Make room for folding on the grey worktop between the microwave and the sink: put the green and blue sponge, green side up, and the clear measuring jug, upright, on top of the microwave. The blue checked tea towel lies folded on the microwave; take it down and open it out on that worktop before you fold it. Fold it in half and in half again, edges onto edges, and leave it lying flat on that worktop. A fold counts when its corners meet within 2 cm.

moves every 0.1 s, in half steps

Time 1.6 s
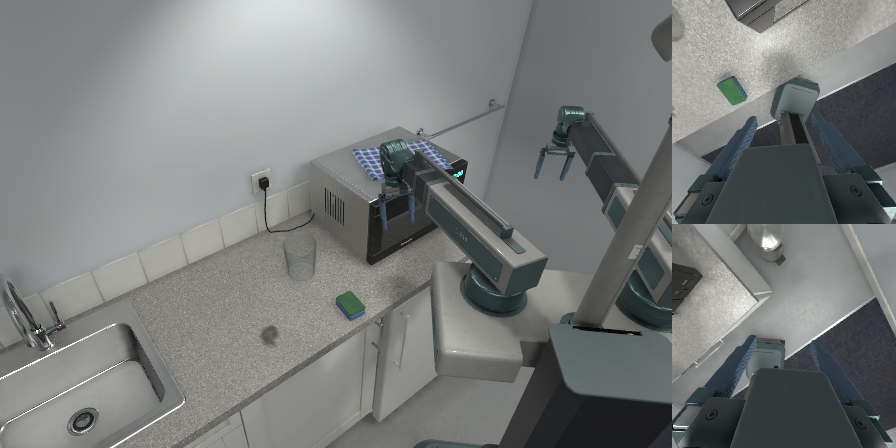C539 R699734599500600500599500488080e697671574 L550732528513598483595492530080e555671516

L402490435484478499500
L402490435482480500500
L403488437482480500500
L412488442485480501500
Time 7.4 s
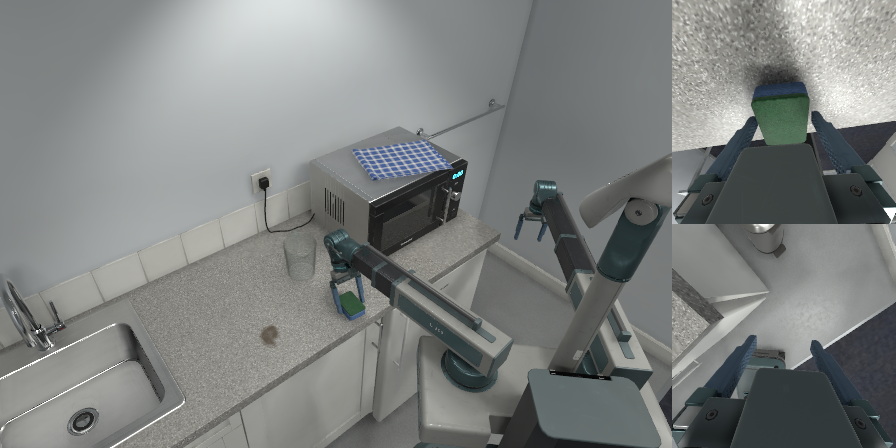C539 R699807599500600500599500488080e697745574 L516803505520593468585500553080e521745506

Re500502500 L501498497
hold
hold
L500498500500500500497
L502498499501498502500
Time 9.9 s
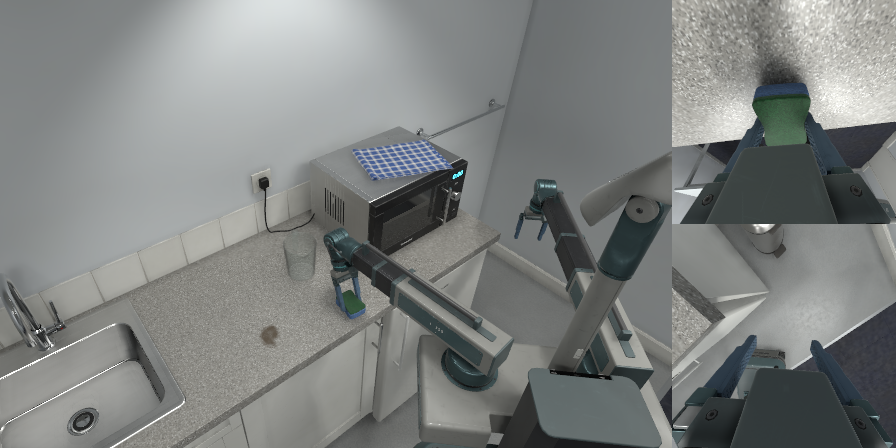C539 R698806599500600500599500488080e697743574 L516802505520593468583501556055e521743506

R501460497e500464500 L501460497e500464500
R501452497e500460500 L502454499e501460502
R501446497e500456500 L502446499e498456505
R502438499e500456500 L501440497e496456509
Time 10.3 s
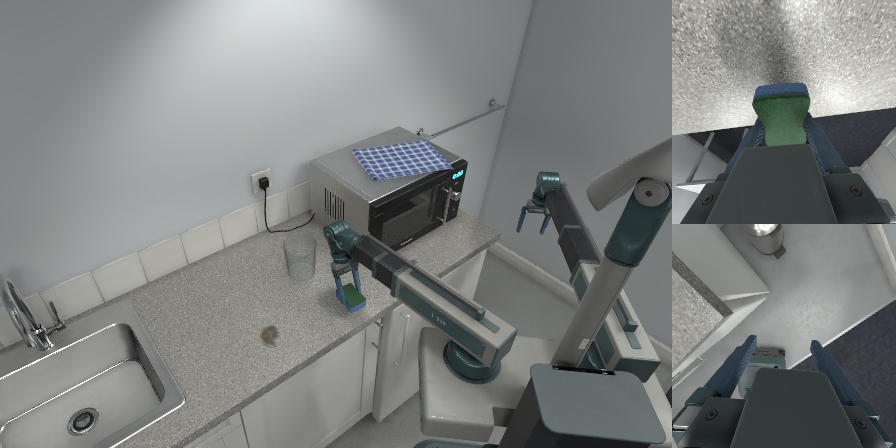C539 R698798599500600500599500488080e697734574 L516793505521592468583501556053e520734507

R502440499e500458500 L501442497e496458506
R501442497e500458500 L501446497e499458503
R501440497e500456500 L501444497e500456500
R501440497e500458500 L501444497e499458503
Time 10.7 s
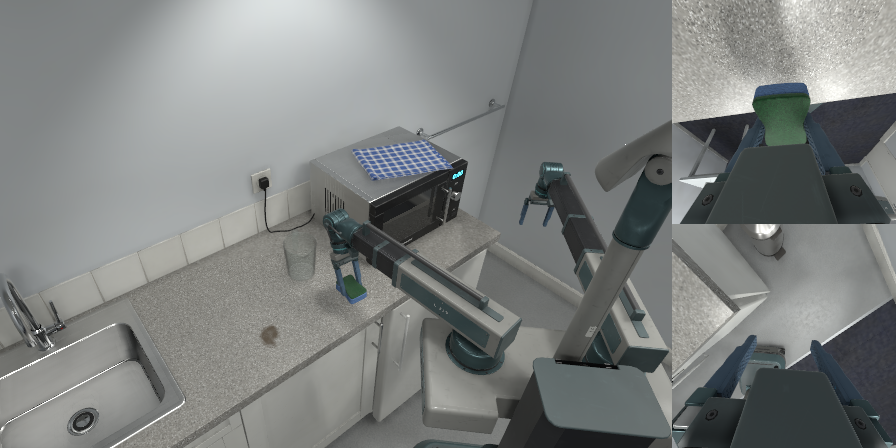C539 R699786599500600500599500488080e697724574 L516781505521592467583501556053e520724507

R501442497e500458500 L502446499e501458502
R501442497e500458500 L501446497e500458500
R502442499e500458500 L501446497e498458501
R500442500e500456500 L499444498e499456503
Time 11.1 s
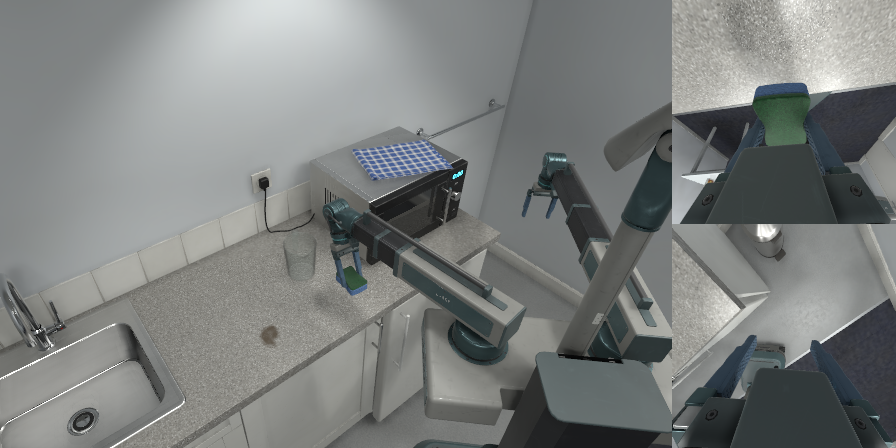C539 R699776599500600500599500488080e697714574 L516771505521592467583501556053e520714507

R499442498e500458500 L502444499e499458503
R501442497e500458500 L501446497e501458502
R501440497e500456500 L501444497e500456500
R501442497e500458500 L501446497e500458500
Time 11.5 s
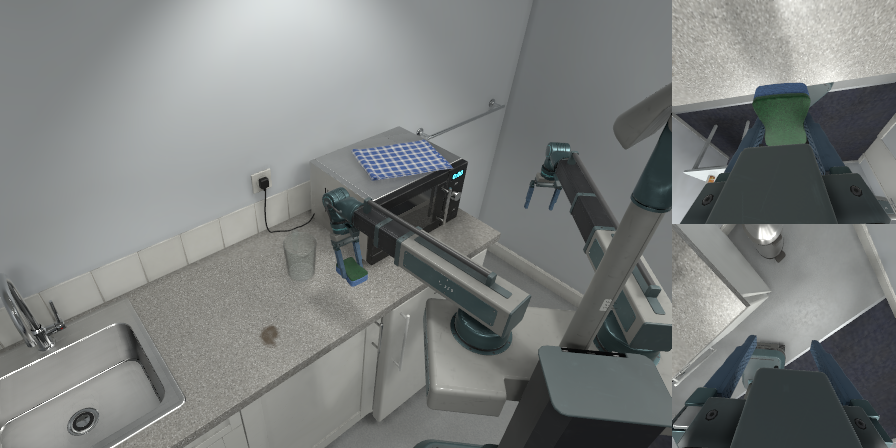C539 R699766599500600500599500488080e697704574 L516761505521592467583501556053e520704507

R501440497e500458500 L501444497e499458503
R501440497e500458500 L501444497e499458503
R501440497e500458500 L501444497e499458503
R501442497e500458500 L501446497e500458500
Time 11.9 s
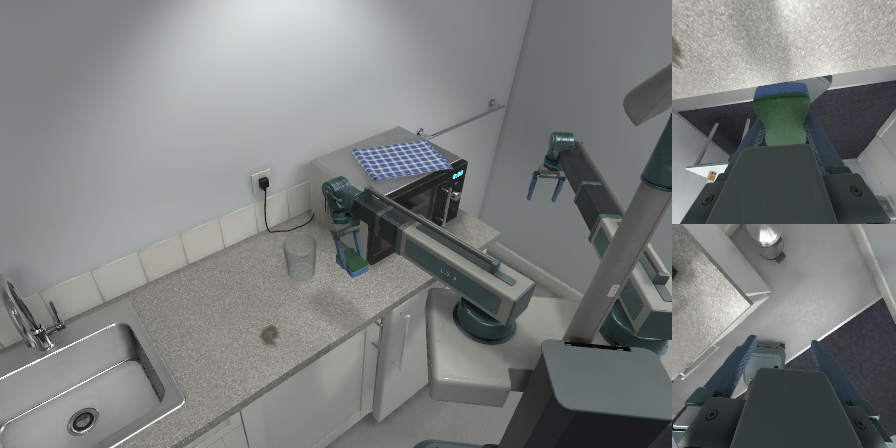C539 R698757599500600500599500488080e697694574 L516751505521592467583501556053e520694507

R502440499e500456500 L501444497e499456503
R502442499e500458500 L501446497e501458502
R501440497e500458500 L502444499e499458503
R501440497e500458500 L502444499e499458503
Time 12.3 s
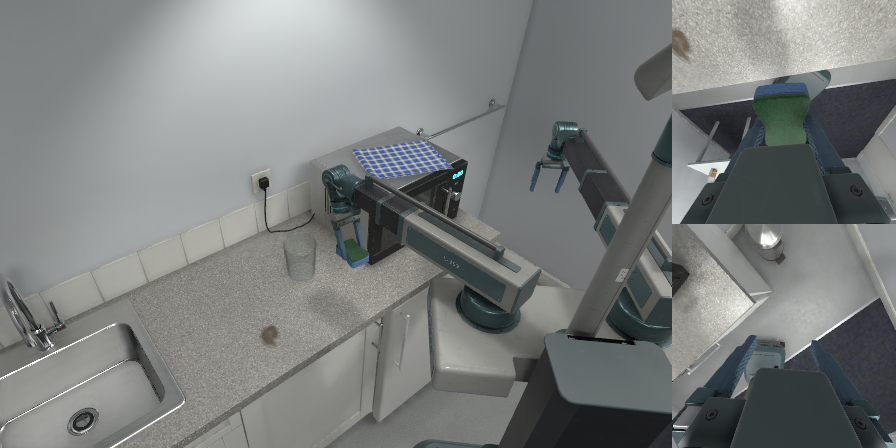C539 R699746599500600500599500488080e697684574 L516741505521592467583501556053e520684507

R501442497e500458500 L501446497e500458500
R501448497e500458500 L501452497e503458496
R501456497e500460500 L501460497e505460493
R501468497e500472500 L501470497e503472496
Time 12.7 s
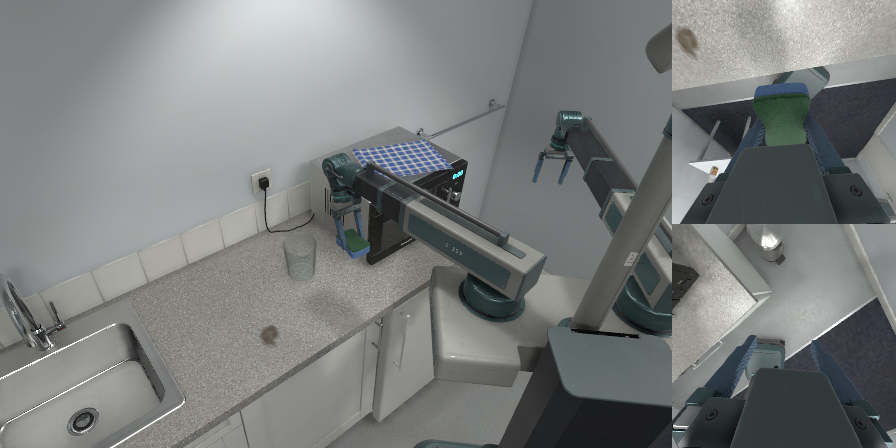C539 R698737599500600500599500488080e697674574 L516732506521593468583501556053e521674506

R501482497e500486500 L501484497e502486499
hold
hold
hold
hold
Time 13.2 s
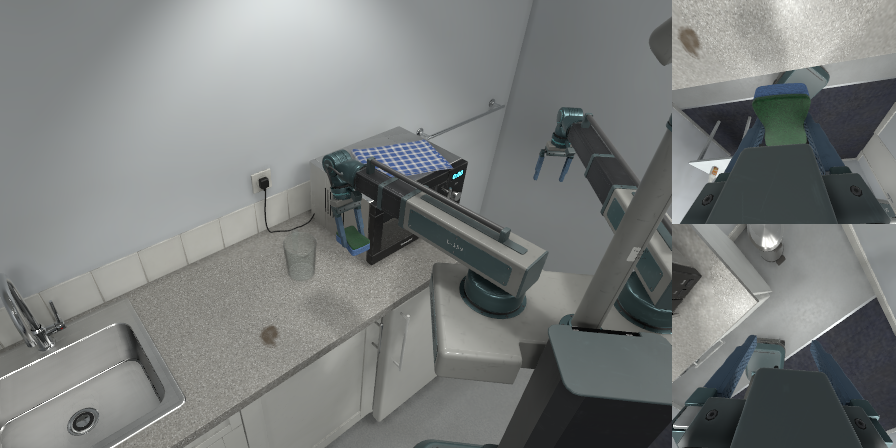C539 R698735599500600500599500488080e697672574 L516730506520593468583501556053e521672506

L497496504500508500500
L491496513498516501500
L484494526498526501500
L478492536496536500500
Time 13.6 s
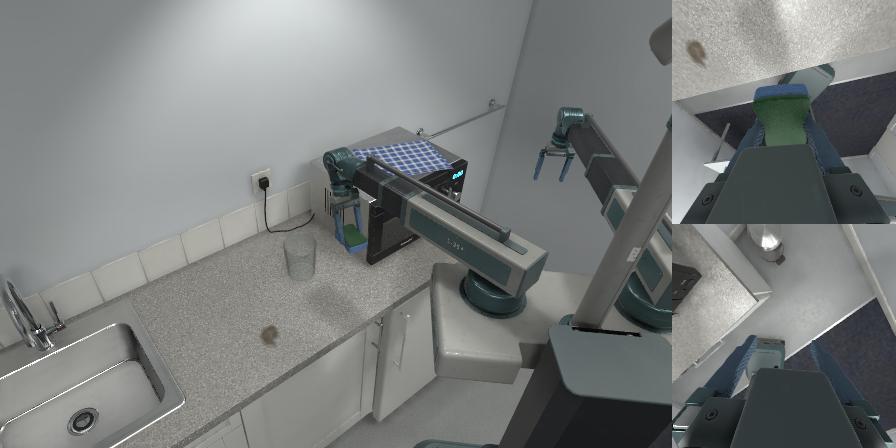C539 R698735599500600500599500488080e697672574 L514730509516592465589502545053e521672511

L473490543493544499500
L470490547492548497500
L470488551492550497500
L470488556490550498500
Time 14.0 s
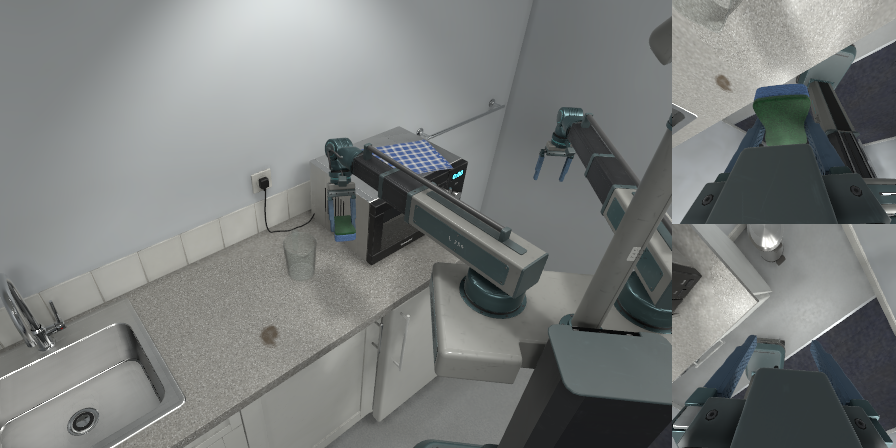C539 R698735599500600500599500488080e697672574 L507728520503590456599502511053e521672527

L473488561491550500500
L478488567492552502500
L480488571494552505500
L481486573492550506500
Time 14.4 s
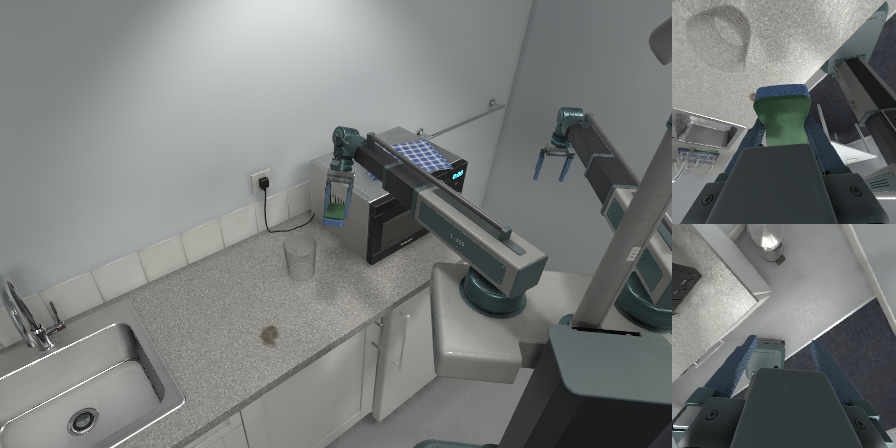C539 R698735599500600500599500488080e697672574 L502727533487587452597502477053e525672543

L480484575490550507500
L481482577489550505500
L484480578488550506500
L485480582489548505500
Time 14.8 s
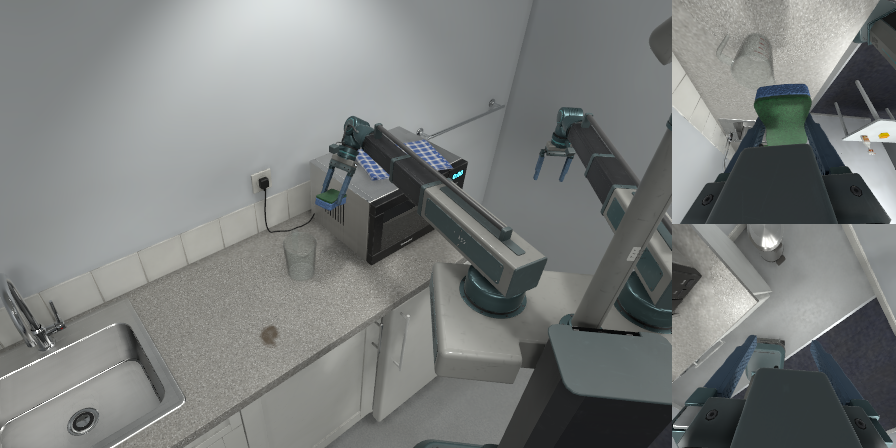C539 R698735599500600500599500488080e697672574 L498724551465582455581503442053e532672557

L488486587493548504500
L492490594495550503500
L495492601499552503500
L497494605501552502500
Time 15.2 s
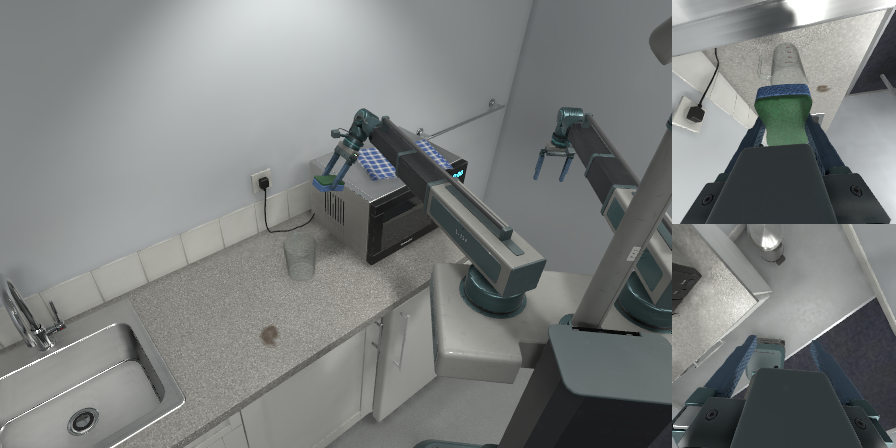C539 R698735599500600500599500488080e697672574 L495721574446578470549500413053e539672569

L500492606499552503500
L501490607500552504500
L503490606500552504500
L505492607499550503500
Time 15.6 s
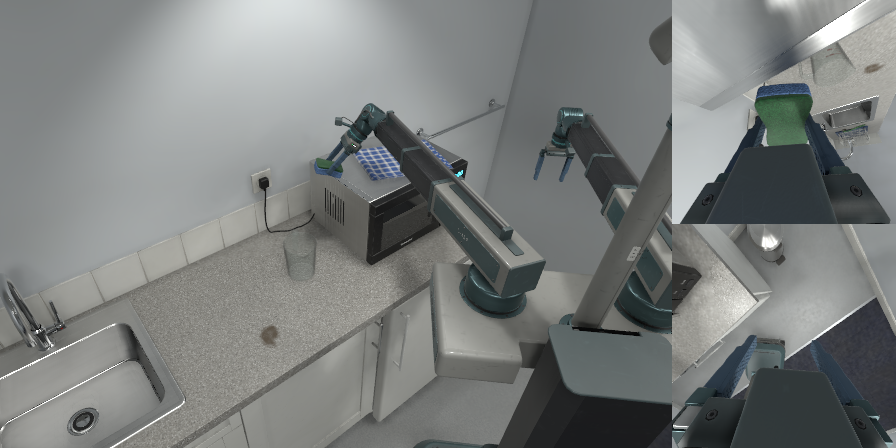C539 R698735599500600500599500488080e697672574 L495721596437577490516500401053e543672579

L510496603500550500500
L512502597500548496500
L513508583498544492500
L514514567498536487500
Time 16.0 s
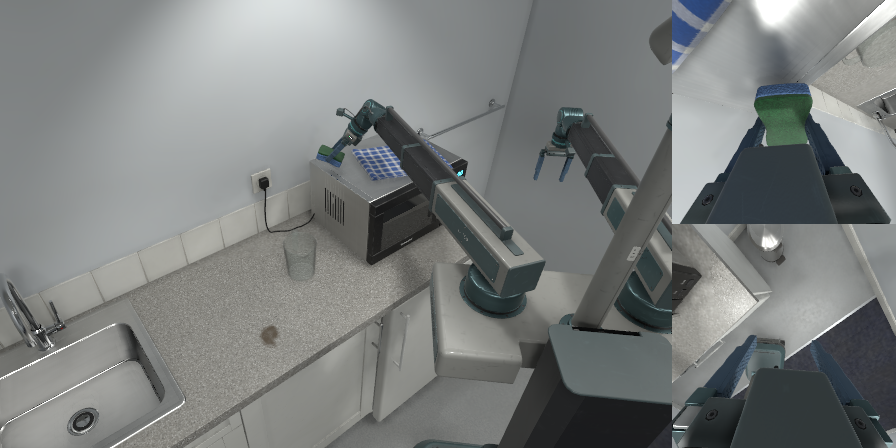C539 R698735599500600500599500488080e697672574 L497722620440579514476499403053e543672587

L512518546498526483500
L509522527494516480500
L507522510493508477500
L507520501493502477500
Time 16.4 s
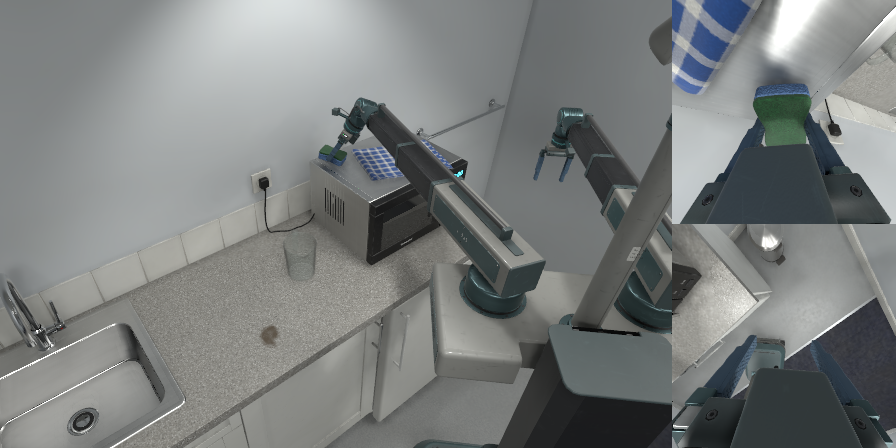C539 R698735599500600500599500488080e697672574 L499727628454587518462500407053e536672592

L507514496493500481500
L504508495495500485500
L503504496497500490500
L503500496497500495500
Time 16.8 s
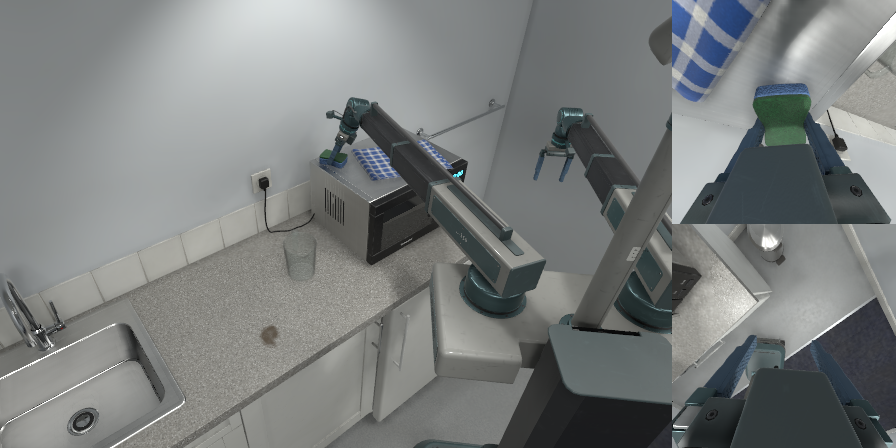C539 R698735599500600500599500488080e697672574 L500730628465592515462500407053e531672594

hold
hold
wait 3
L501494497500498500516
L501494497502498499500
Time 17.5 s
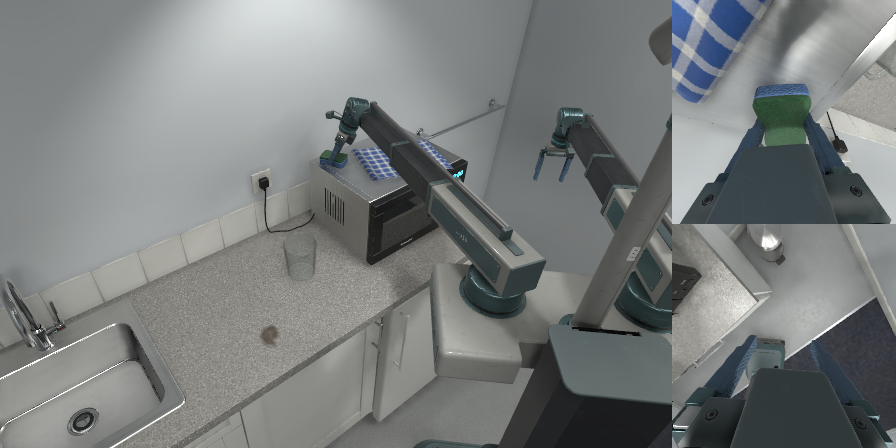C539 R698735599500600500599500488080e697672574 L500731628465593514463500407053e531672595

L501494497502498499525
hold
L501494497500498500527
L501494497501498502500
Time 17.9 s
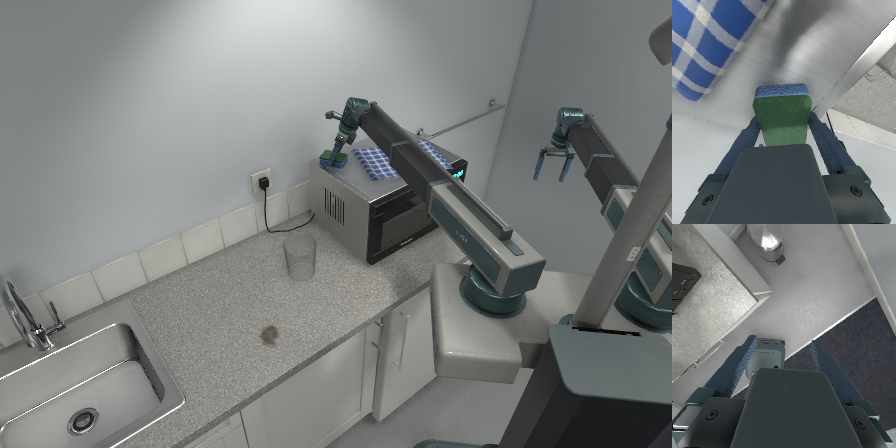C539 R698735599500600500599500488080e697672574 L500731628465593514464501407075e531672595

L501492497502498504500
L498486496504498507500
L495482494505496513500
L493474490506496521500
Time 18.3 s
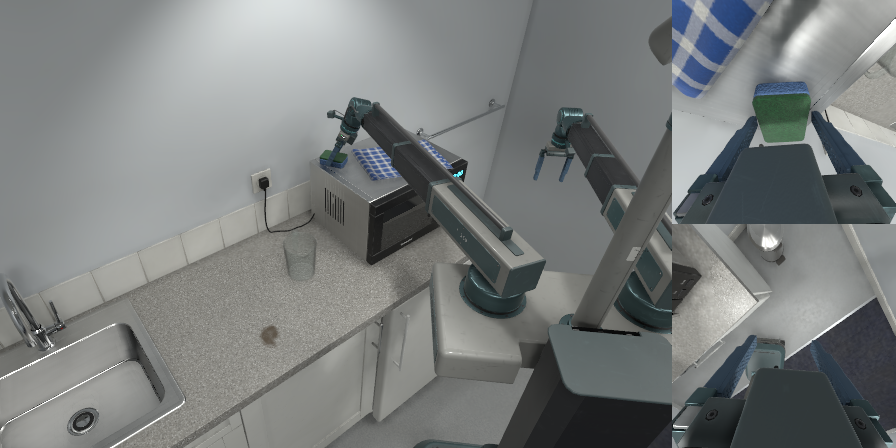C539 R698735599500600500599500488080e697672574 L499729627459590515466501406080e534672594

L490466489508494525500
L485464483508492525500
L478466475507492523500
L466476459506492512500
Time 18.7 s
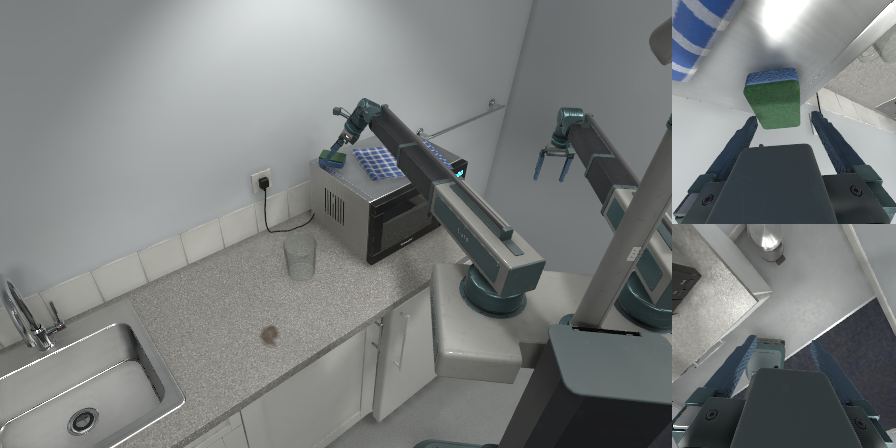C539 R699735599500600500599500488080e697672574 L496724625445581517470500405080e540672589

L457490446504490503500
L448504432501488493500
L444514425499486485500
L443518424499486480500
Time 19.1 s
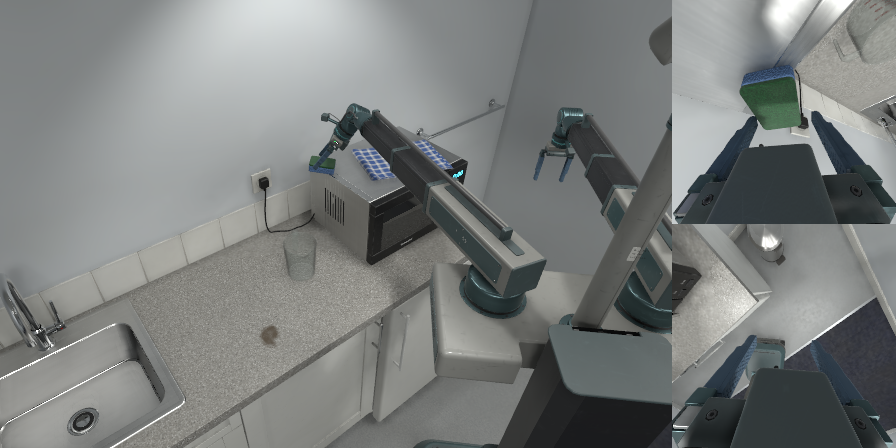C539 R698735599500600500599500488080e697672574 L485724610445582514480502402080e529672578

L445520427502486477494
L454524436503486471500
L463526445505488466488
L472524454507486461500
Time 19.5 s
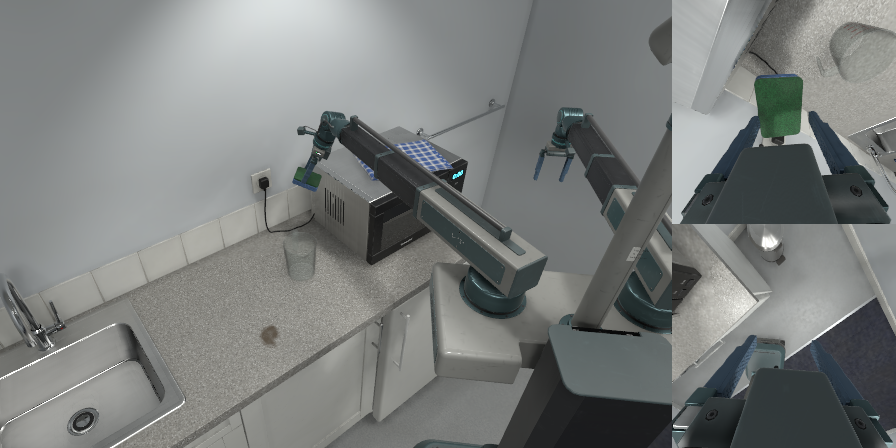C539 R698735599500600500599500488080e697672574 L474730597462592511491508401068e511672567

L477520460508486458493
L482514464507486456500
L482508464506486454493
L482500464505486453500
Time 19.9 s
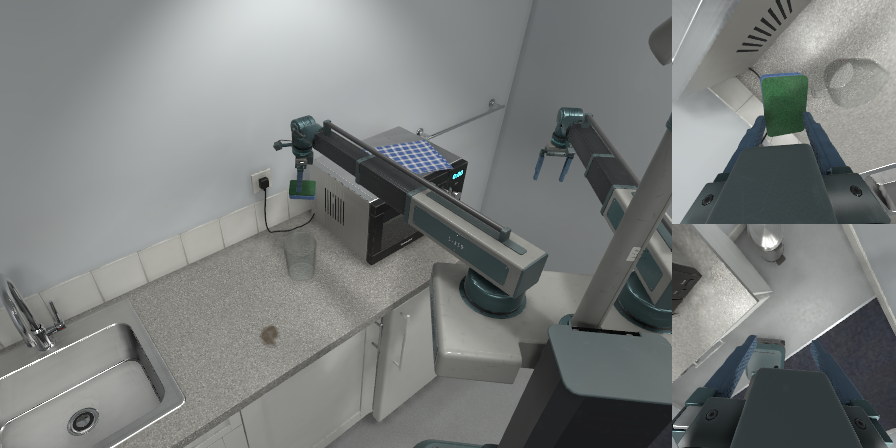C539 R698735599500600500599500488080e697672574 L469734588493599514506514401054e490672560

L482490464505486453493
L482482464503486453500
L482474464501486454494
L482468464500486455500
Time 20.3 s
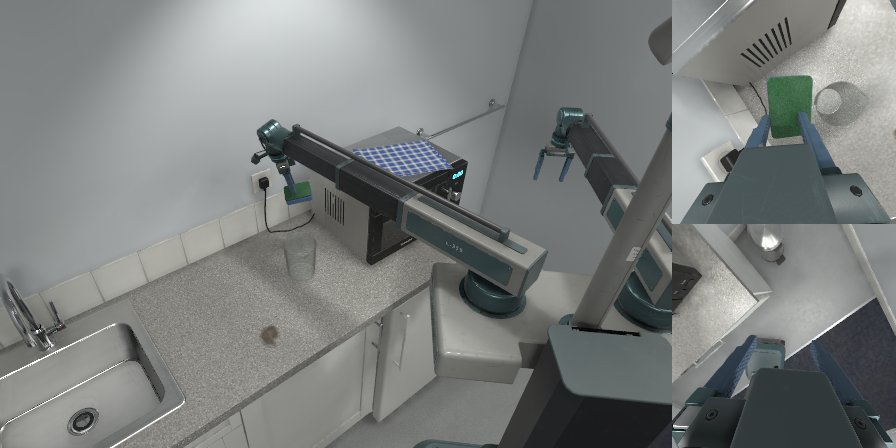C539 R698735599500600500599500488080e697672574 L465732581526595518521512403041e467672552

L482462464500488455495
L485460470498490461500
L486462473498490465500
L492468479498494474497
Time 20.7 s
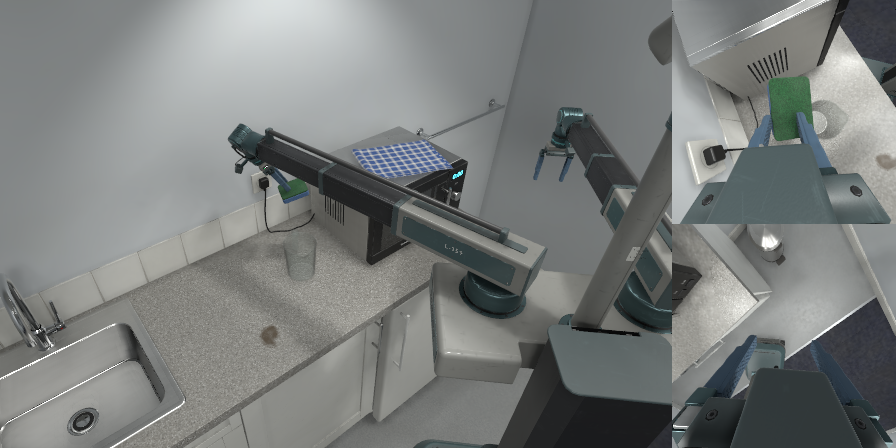C539 R698735599500600500599500488080e697672574 L461726575549585520531504405036e448672546

L495476485498496483500
L498484492500498491500
hold
hold
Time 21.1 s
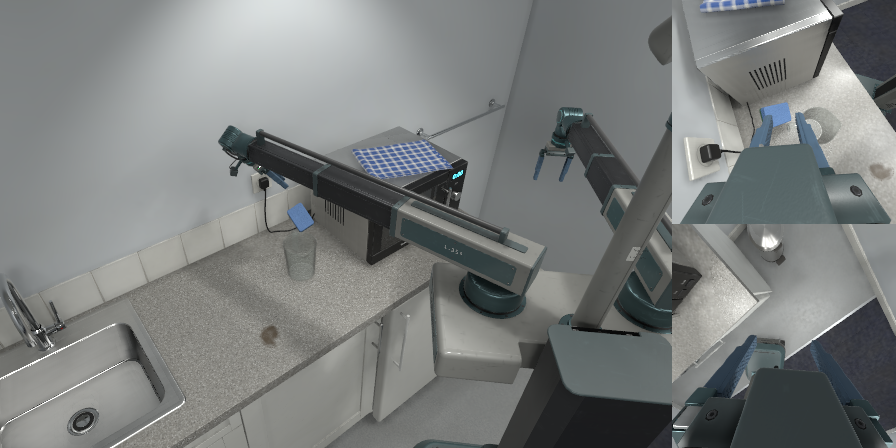C539 R698735599500600500599500488080e697672574 L459722573558579521534500406033e444672544

L503496496
hold
hold
hold
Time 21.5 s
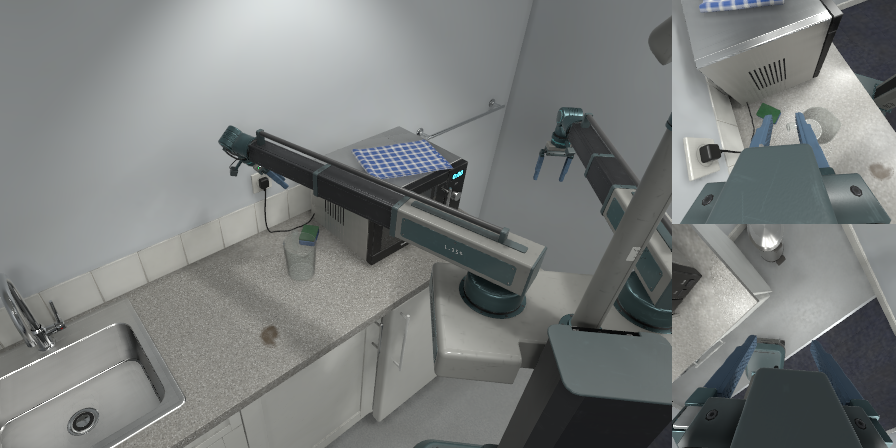C539 R698735599500600500599500488080e697672574 L460722573558579521534500406033e444672544

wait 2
R504498498 L503496496
R504504498e501508502 L503502496e500508500
R501514497e500516500 L503512496e498516501
R501522497e500526500 L501522497e498526501
R501530497e500534500 L501528497e499534503
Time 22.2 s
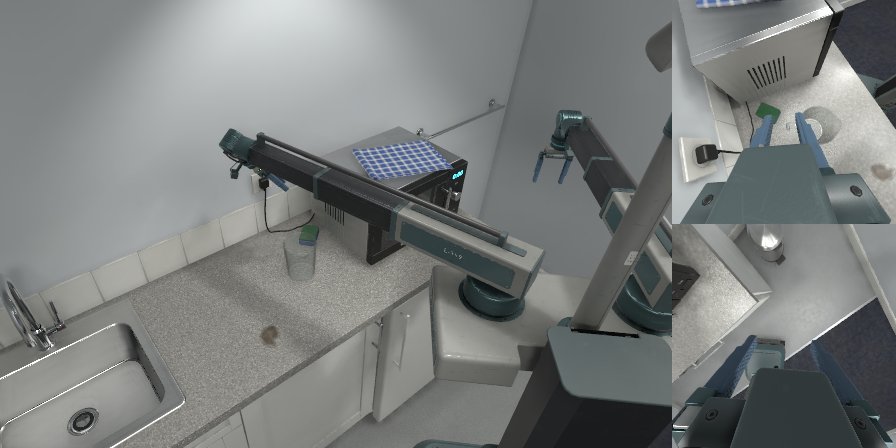C539 R698738599500600500599500488080e697675574 L460725573558579521534500406033e444675544

R503538496e500538500 L504536498e501538502
R503546496e500542500 L504544498e504542503
R504552498e501544502 L503550496e506544504
R502552499e501542502 L501550497e504542503
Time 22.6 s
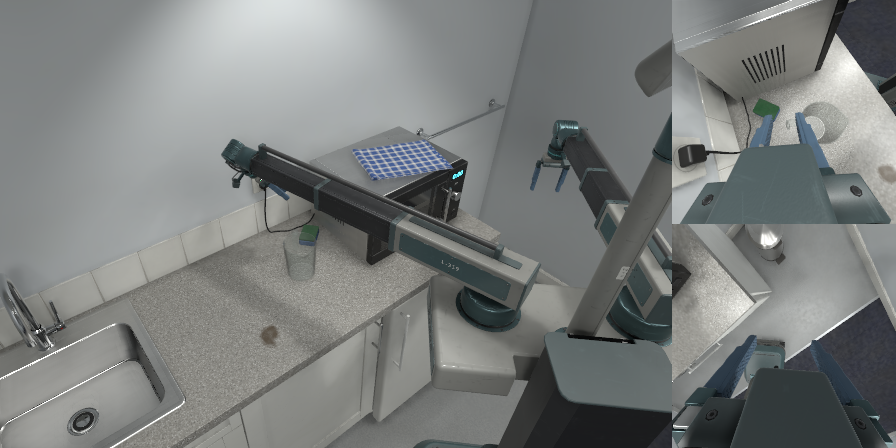C539 R698746599500600500599500488080e697685574 L460734573557579521534500406033e444685544

R501554497e498544501 L501548497e502544504
R501554497e500544500 L502548499e502544504
R501554497e500542500 L504546498e501542502
R504552498e500542500 L503544496e501542502
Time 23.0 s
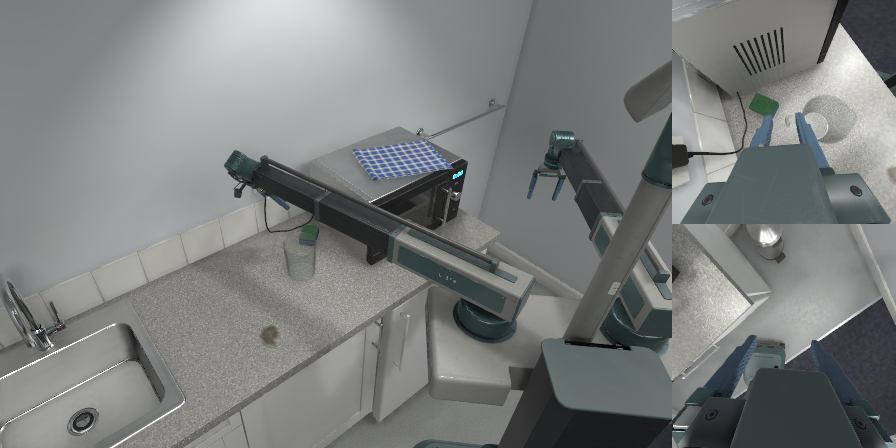C539 R698756599500600500599500488080e697695574 L460744573556580520534500406033e445695544

R503552496e500544500 L503544496e498544501
R501552497e500542500 L501544497e499542503
R501552497e498542501 L501546497e501542502
R502552499e501542502 L501546497e501542502
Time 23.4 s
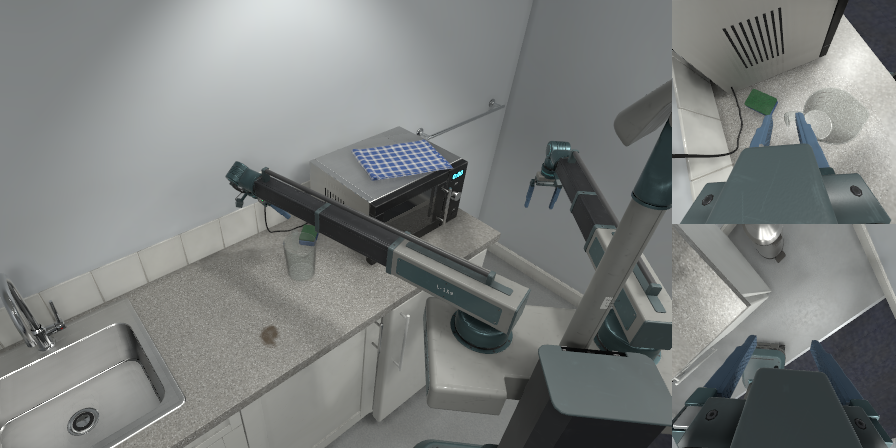C539 R698768599500600500599500488080e697705574 L460755573557580521534500406033e444705544

R504552498e501542502 L504546498e501542502
R503552496e500542500 L504546498e501542502
R501552497e500542500 L501544497e501542502
R501552497e498544501 L501544497e498544501
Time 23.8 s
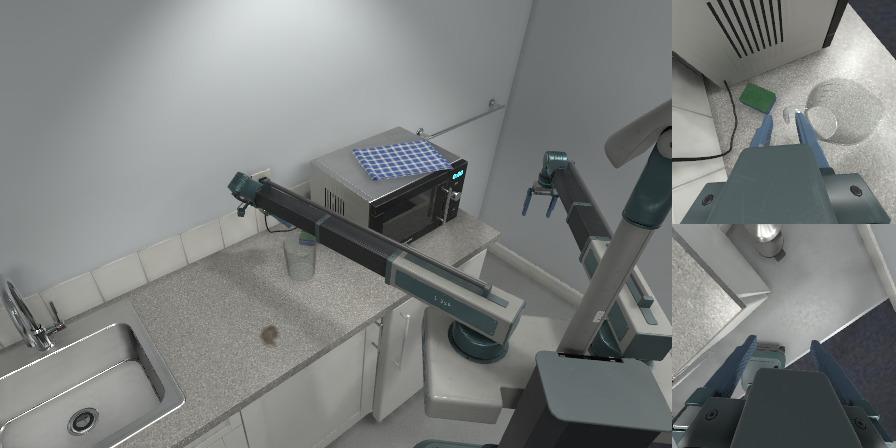C539 R699776599500600500599500488080e697715574 L460764573557580521534500406033e445715544

R502554499e500542500 L501548497e501542502
R502552499e500542500 L501546497e501542502
R501554497e500544500 L504546498e501544502
R501554497e500542500 L502546499e501542502
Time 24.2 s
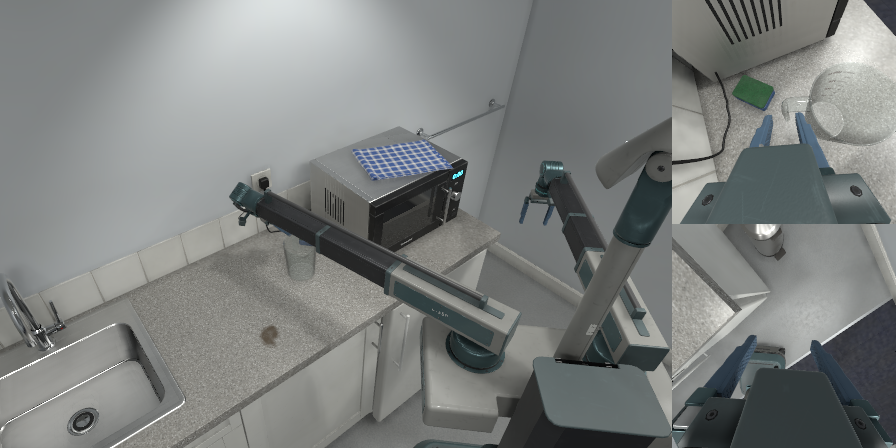C539 R698788599500600500599500488080e697725574 L460775573557580521534500406033e445725544

R501552497e500544500 L501544497e499544503
R504554498e500542500 L501546497e501542502
R504552498e500544500 L503546496e501544502
R502552499e500544500 L504544498e501544502
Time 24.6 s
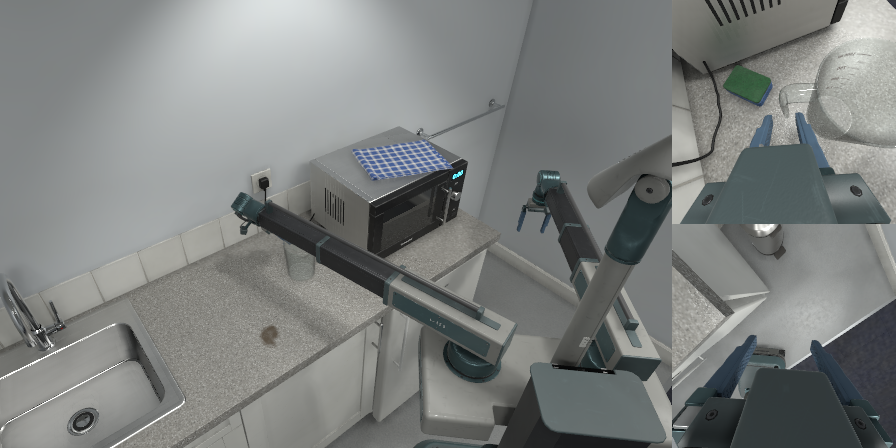C539 R699798599500600500599500488080e697735574 L460785573557580521534500406033e445735544

R501548497e500542500 L501540497e498542501
R501540497e500544500 L501534497e493544499
R501530497e500534500 L501524497e496534500
R501516497e500520500 L501514497e498520501
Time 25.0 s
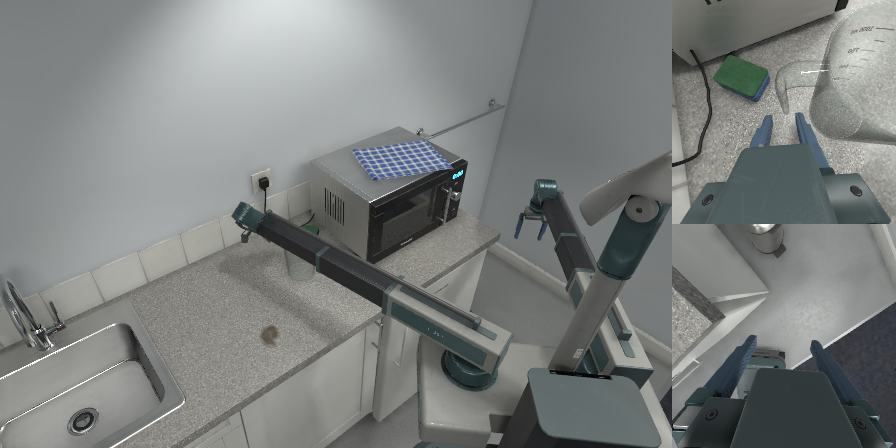C539 R698807599500600500599500488080e697744574 L460794573558579521534500406033e444744544

R501504497e500508500 Le499508503
Re500502500
hold
R502498499 L502496499
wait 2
L505494497
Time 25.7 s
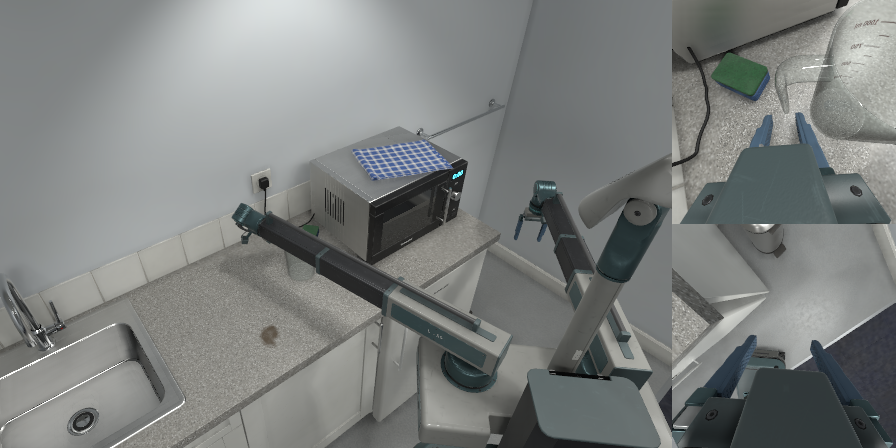C539 R698808599500600500599500488080e697745574 L460794573558579521534500406033e444745544

L513494498499502498500
L521492503501504497500
L530490505503506496500
L531488504502506495500
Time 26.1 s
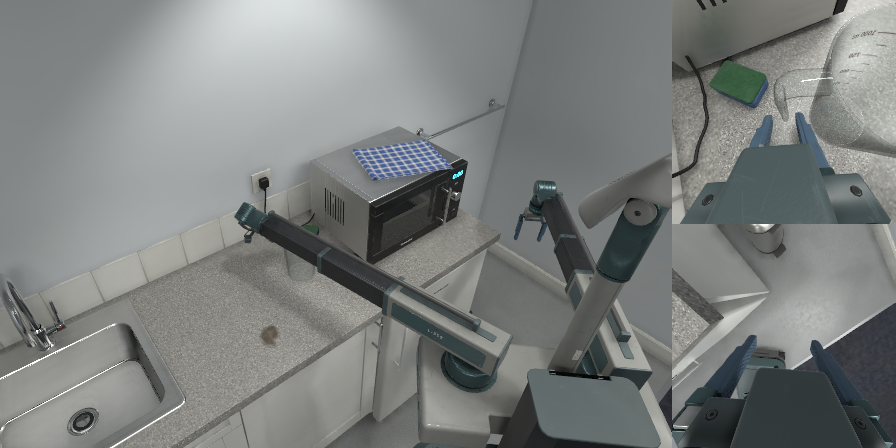C539 R698808599500600500599500488080e697745574 L463794573560578520532500405033e446745545

L531488504502506495492
L523490502500506496500
L513492500501502497477
L506494499
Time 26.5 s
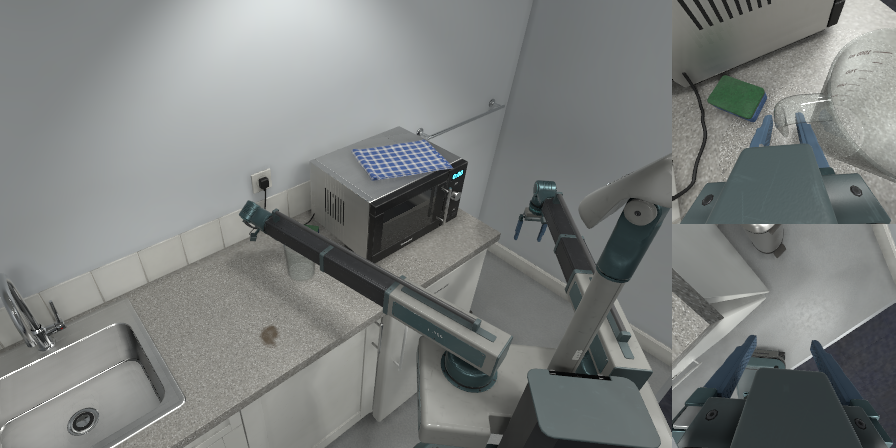C539 R698808599500600500599500488080e697745574 L468793575563576518528499404033e449745547

L504494498499498498467
hold
hold
L502498499500498500500
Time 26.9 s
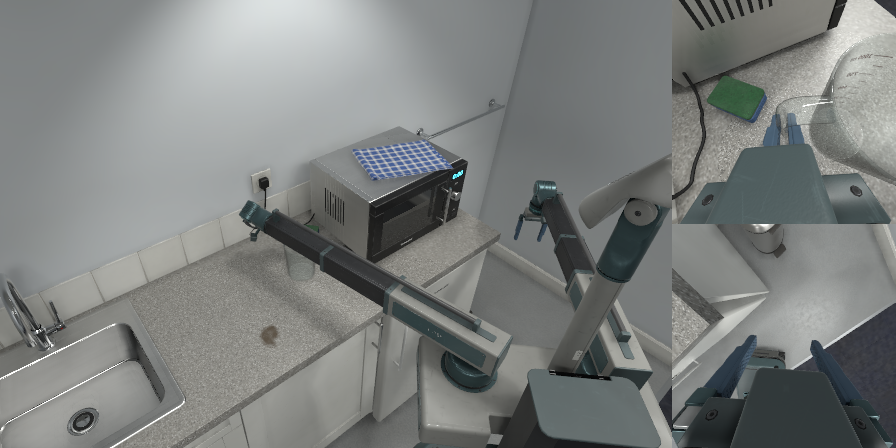C539 R698808599500600500599500488080e697745574 L469792575564575518529498404010e449745547

hold
L502496499503500501500
hold
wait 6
R501492497 L502492499
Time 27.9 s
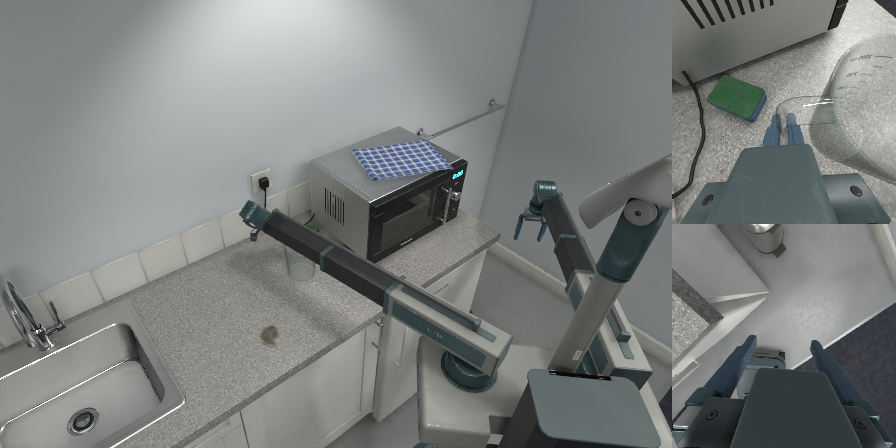C539 R698808599500600500599500488080e697745574 L469792575563575517529497404009e449745548

R501484497e500488500 L502482499e501488497
R502474499e500478500 L503474496e501478497
R504466498e501470502 L503464496e500470500
R503460496e500462500 L501456497e497462504
